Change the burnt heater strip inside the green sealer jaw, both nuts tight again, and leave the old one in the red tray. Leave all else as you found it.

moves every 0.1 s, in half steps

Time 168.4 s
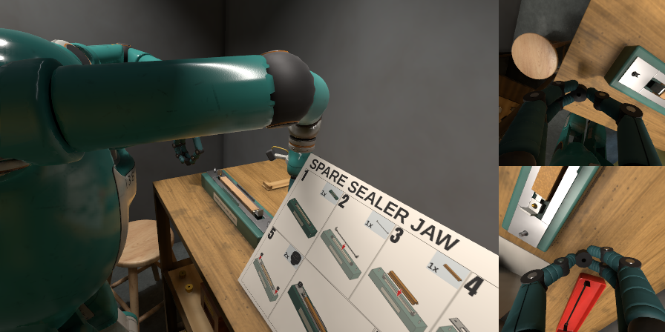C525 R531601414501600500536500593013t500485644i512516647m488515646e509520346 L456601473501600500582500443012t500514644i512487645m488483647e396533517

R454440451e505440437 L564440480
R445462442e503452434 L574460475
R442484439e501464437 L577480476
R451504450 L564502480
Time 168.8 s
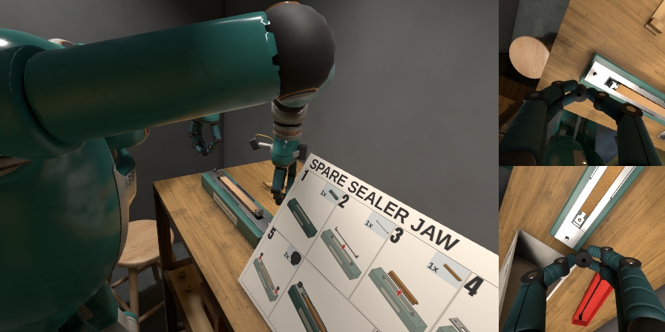C525 R520593402501600500536499593013t500485644i512516647m488515646e509509332 L471592468500600500582500443012t500514644i512486646m488483647e412537514

R466516467 L542516486
R482522482 L520522495
R496518495 L507518501
R500510500 L501512502
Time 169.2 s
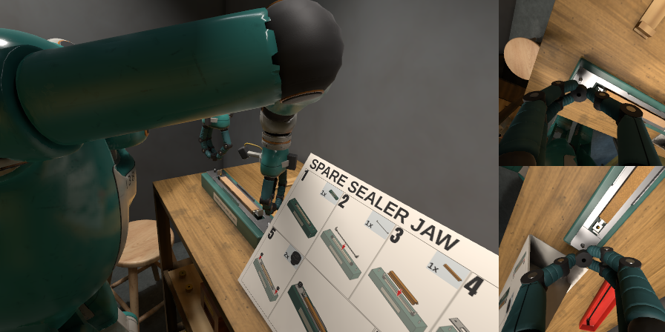C525 R515596397501600500536500593013t500485644i512516647m488515646e510509328 L477595467500600500582500443012t500514644i512486646m488483647e418540512

hold
hold
hold
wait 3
R498508501 L500508500
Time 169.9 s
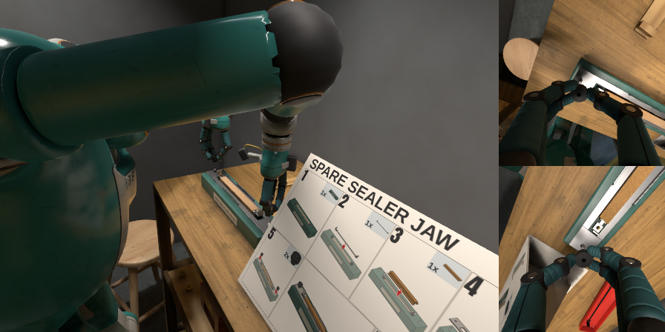C525 R515597397500600500536500593013t500485644i512516647m488515646e510510329 L477596466500600500582500443012t500514644i512486646m488483647e418541512

R496516502 L498514501t500469482i500525487m500532483
R498520501 L498518501
R500516500 L501518502
R502514499 L500516500
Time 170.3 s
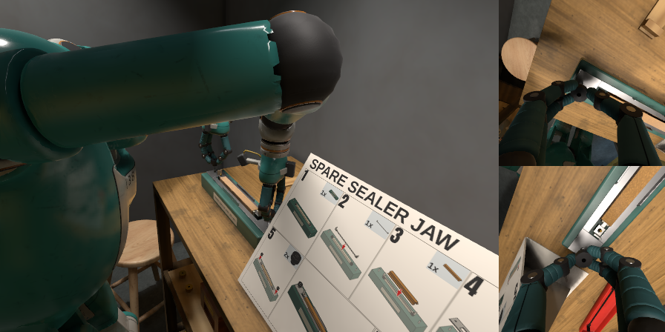C525 R515601398500600500536500593013t500485644i512516647m488515646e510512329 L477600467500600500582500443012t500514644i512486646m488483647e417542512

R500512500 L500512500
R500510500 L500510500
R500508500 L500510500
R500508500 L500508500
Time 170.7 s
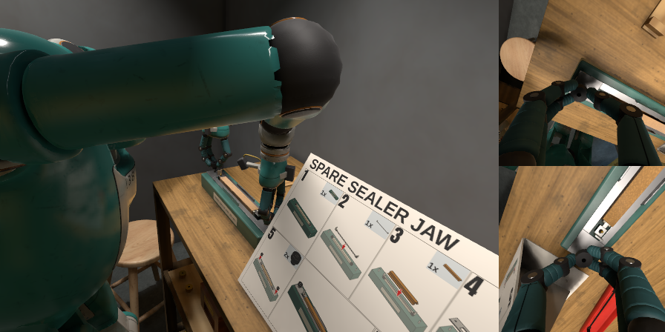C525 R515603397500600500536500593013t500485644i512516647m488515646e511513330 L477602467500600500582500443012t500514644i512486646m488483647e417544512

R498506501 L500506500
hold
hold
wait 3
R500506500 L499506498
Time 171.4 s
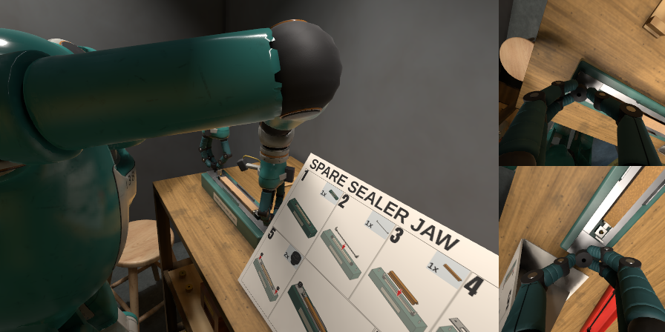C525 R515603398500600500536500593013t500485644i512516647m488515646e511514330 L477603467500600500582500443012t500514644i512486646m488483647e417544512

R502512499500508500500 L499510498500508500500
R500510500500548500500e498496505 L498508496500550500500t500470483
R498502501500590500500e497486508 L497504495500594500500
R498502501500612500500i500472486m500474487 L496500495500616500500
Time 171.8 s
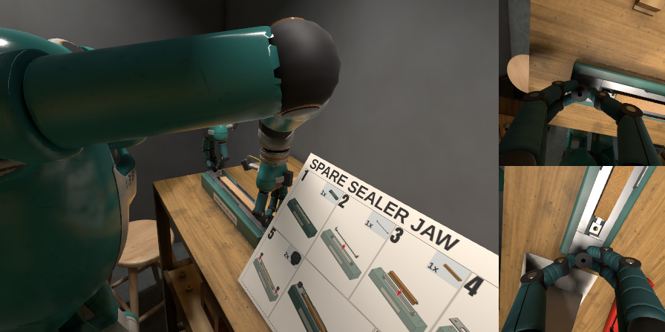C525 R515605398500600500558500582013t500485644i512515646m488514646e510513331 L477604467500600500566500425012t500515644i512487645m488484646e417544512

R501502502501616502500e497488508 L496500495500620500500i500523489m500530484
R501502502500616500500 L496500495500622500500
R499502503500614500500 L494500496500622500500
R501502502500614500500e495486509 L495500498500620500500
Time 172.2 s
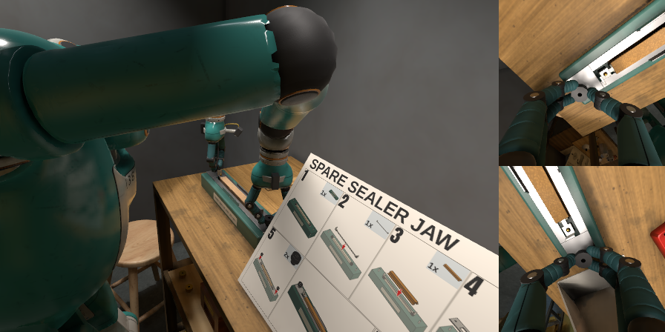C525 R515605398501600500600499510013t500485644i512515646m488514646e510510333 L477604466501600501483501401012t500515644i512487645m488484646e417542512

R501502502500616500500 L495500498501620502500
R501502502500616500500 L496500500499622503500
R503502501501614502500e495484512 L496500502498622501500e497484504
R503502501501614502500 L495500503500622500500
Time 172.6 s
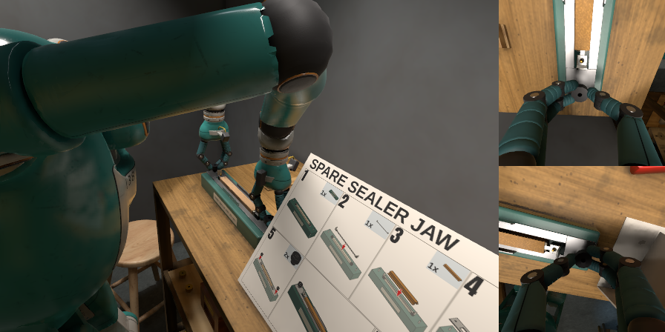C525 R515605398500600500565500424013t500484644i512515646m488514646e509507335 L476604466501600500408501462012t500515644i512487645m488484646e417540512

R502502499500608500500 L495502503500612500500
R502502499500568500500 L496502502501570502500
R502502499500526500500 L498500501501526502500
hold
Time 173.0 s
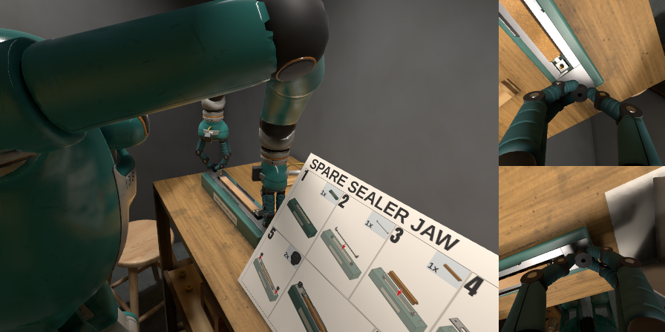C525 R515605398500600500518500402013t500485644i512515646m488514646e508505337 L476604467501600500401501515012t500515644i512487645m488484646e417538513

hold
R502494499t500525487i500478490m500480491 L500492500t500476488i500517492m500523489
R502486499500490500500t500509497i500492498m500493498 L503484501500490500500t500492497i500506498m500508497
R499486498502452499500t500499500i500501500m500501500 L503482501500450500500t500501500i500499500m500499500
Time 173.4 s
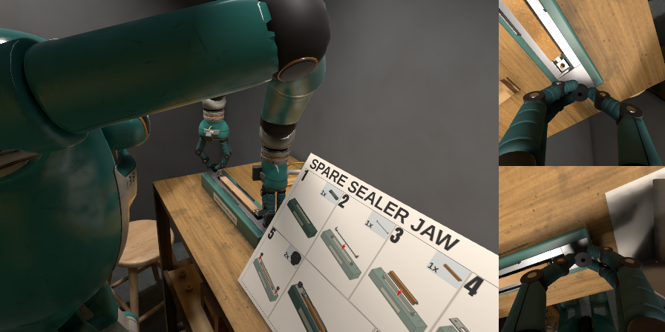C525 R515604398500600499521499402014t500484645i512515646m488514646e508505337 L476604467500600500401500513014t500516645i512487646m488484646e417538513

R499486498502410499500t500498500i500502500m500502500e502502486 L502484499500406500500t500502500i500498500m500498500
R497490499500388500500t500498499i500503499m500503499e503508488 L499490498500384500500t500503499i500497499m500498499
R497498499500384500500t500498499i500504500m500504500e505516488 L499500498498380501500t500503499i500496499m500497499
R499504498500384500500t500495500i500506500m500507500 L502506499498380501500t500506500i500493500m500495500
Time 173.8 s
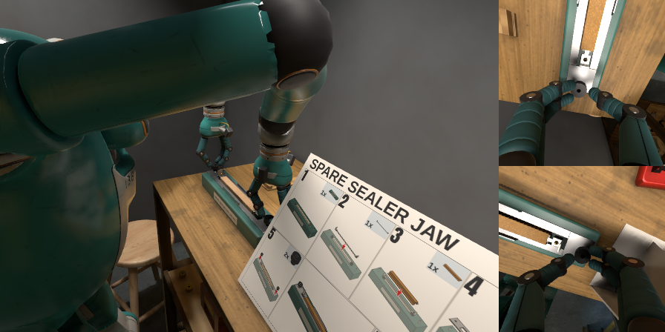C525 R515602398501600500588500452021t500480645i512519646m488518646e509506334 L476602466500600500428500431021t500519644i512483645m488480646e417539512

R501502497500386500500t500495500i500506500 L502504499500380500500t500505501i500493501
R501502497498386501500i500504500e505514491 L500502500500380500500t500504501
R499502498498386501500t500498500 L500500500500380500500
R500500500500384500500 L500500500500380500500
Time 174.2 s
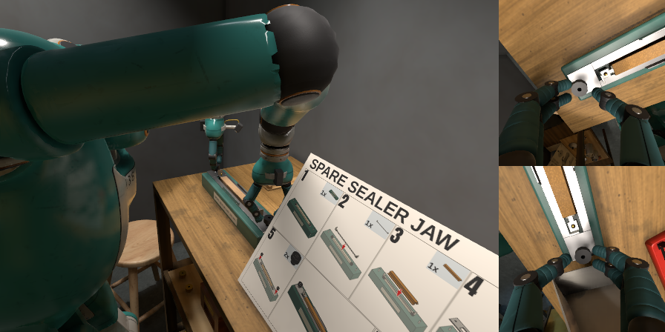C525 R515603398500600500594500535031t500476645i512523646m488524646e510510332 L476602466500600500510500400029t500524645i512477646m488477646e417541512

R500502500500384500500e503512492 L502502499500380500500
R502500499500384500500 L503500501500380500500t500501500
R502500499500392500500 L501500502500388500500
R500502500500434500500 L501502502500430500500e498498501
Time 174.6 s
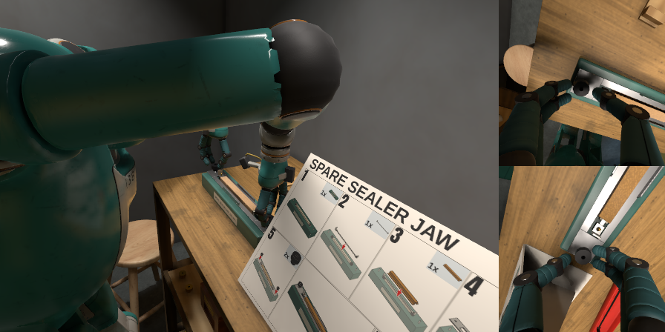C525 R515603398500600500541500591031t500475645i512524646m488524646e511514329 L476602466500600500580500440030t500525645i512477646m488477646e417543512

R500500500500476500500 L500500500500474500500
hold
hold
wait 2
R500506500t500507500i500492500m500492500 L500506500t500492500i500508500m500507500
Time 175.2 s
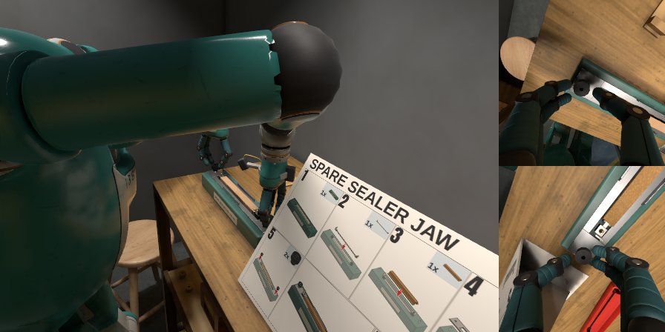C525 R515603398500600500537500593031t500475645i512524646m488524646e511514329 L476602467500600500583500444031t500525645i512477646m488477646e417542512

R498512501t500502500i500498500m500498500 L500512500t500496499i500502500m500502500
R498510501t500514496i500488497m500489497 L500510500t500485495i500511497m500511497
R500504500t500504501i500495500m500496500 Lt500496500i500504500m500504500
Lt500502501m500503501
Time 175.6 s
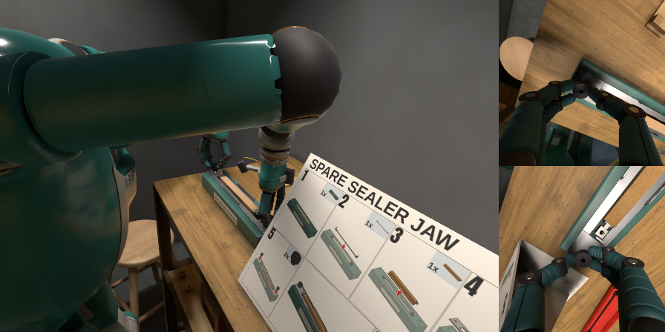C525 R515605398500600500537500593018t500482644i512517646m488518645e511515330 L477604466500600500582500443018t500518644i512482646m488483645e417543512

R500500500500508500500t500505499i500496499m500497499 L500500500500508500500i500498501m500501502
R500502500500548500500t500520490i500485493m500485494e500490504 L500500500500550500500t500498499i500502499m500500501
R499502498500590500500t500532480i500475487m500475488 L500500500500594500500t500482493i500513495m500511495
R500500500500610500500t500532480i500474487m500475488e497486508 L500500500500616500500t500469484i500524489m500521489
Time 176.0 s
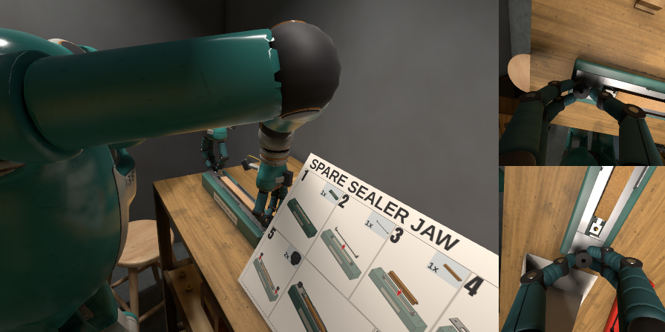C525 R515605398500600500566500575014t500485644i512515645m488516645e511514330 L476604467500600500557500418017t500518645i512482646m488486646e417542512

R501498502500614500500t500532480i500473487m500473487 L499498498500620500500t500465479i500529486m500526486
R501498502500616500500 L499498498500620500500i500529486m500524488
R503498501500616500500e495484509 L499496498500620500500i500530486m500525488
R503498501500616500500m500474488 L499496498500620500500t500469481
